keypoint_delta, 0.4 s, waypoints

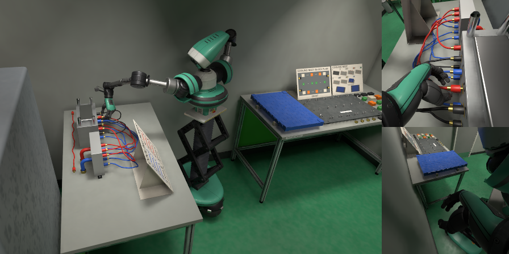R 181 953 2231, 9 87 48, 90 13 -40, 29, tips 15 25 124, 24 69 125, 6 68 125, -10 40 66, -21 39 59. L -536 1116 1709, -46 88 -10, -66 -26 70, 23, tips 14 -27 124, 24 -65 125, 7 -66 125, -10 -42 59, -22 -40 54. Base. Camera 2093, 4 56 83, 100 -8 0

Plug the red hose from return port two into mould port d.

R500500500505500498496499502t500500500i500501500m500500500r500500500l500500500 L507502502490494500498501498t499501500i500500500m500499500r500500506l500501504
